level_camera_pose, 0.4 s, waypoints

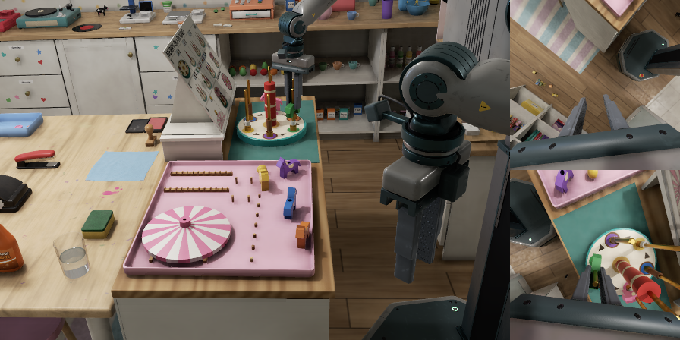R 92 690 1598, -1 100 -1, -83 0 56, 20. L 192 475 551, 0 100 0, 71 0 71, 42. Base. Camera 1570, -3 50 86, 100 5 0
R523673649499600499417500556020 L548619388500600500571500571042 B500500500

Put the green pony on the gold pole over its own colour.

R523683649500600500418500557000 L548619388499600500571500571042
